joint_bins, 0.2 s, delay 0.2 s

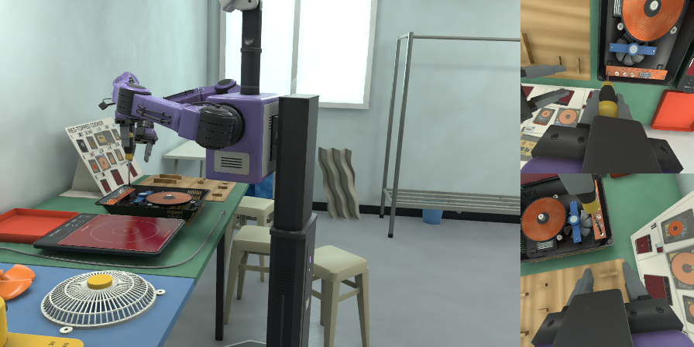R joints 110 45 54 77 -11 -80 -66, 569 -207 140, -10 57 -82, 98 18 0, 54. L joints 100 -7 89 52 -42 -116 -77, 543 -92 220, 0 0 -100, -8 100 0, 29. Torso joints 734. Base. Camera -405 1426 510, 27 -94 -22, -96 -29 4

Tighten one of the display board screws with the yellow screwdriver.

128 128 128 128 128 128 128 147 138 128 112 132 140 140 211 0 128 128 128 128
